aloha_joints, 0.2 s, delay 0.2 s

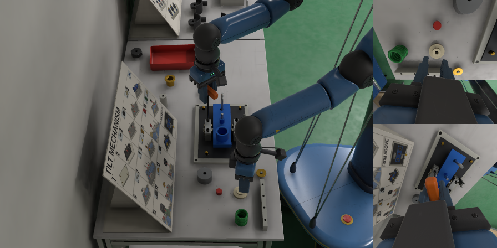R joints -17 32 67 0 -99 95, 600 -55 162, 0 0 -100, -98 -22 0, 21. L joints 0 31 50 0 -81 -36, 609 213 57, 0 0 -100, -59 -81 0, 30. Torso joints 844. Base. Camera 1071 986 1286, -24 -63 -74, -92 40 -4
[-0.005, 0.545, 0.867, 0.000, -1.408, -0.628, 0.32, -0.300, 0.562, 1.171, -0.002, -1.731, 1.652, 0.23, 0.844, 0.000, 0.000, 0.000]

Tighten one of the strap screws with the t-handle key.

[-0.005, 0.546, 0.866, 0.000, -1.407, -0.628, 0.32, -0.299, 0.562, 1.170, 0.000, -1.730, 0.698, 0.11, 0.844, 0.000, 0.000, 0.000]
